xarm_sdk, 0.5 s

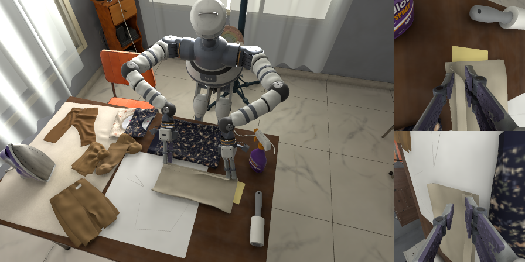R 595 -73 46, 69 11 -71, -72 4 -69, 20. L 592 236 47, 45 24 -86, 89 -6 45, 20. Camera 1167 271 1064, -59 -19 -78, -27 96 -3
right.set_servo_cartesian([595.2, -73.4, 46.3, -135.9, 6.2, -87.3])
right.set_gripper_position(144)
left.set_servo_cartesian([591.6, 236.2, 46.6, 152.3, -14.3, 93.3])
left.set_gripper_position(141)

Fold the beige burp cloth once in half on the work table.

right.set_servo_cartesian([560.0, -82.0, 95.3, -145.8, 4.8, -88.7])
left.set_servo_cartesian([566.4, 212.6, 94.5, 160.4, -10.1, 91.4])
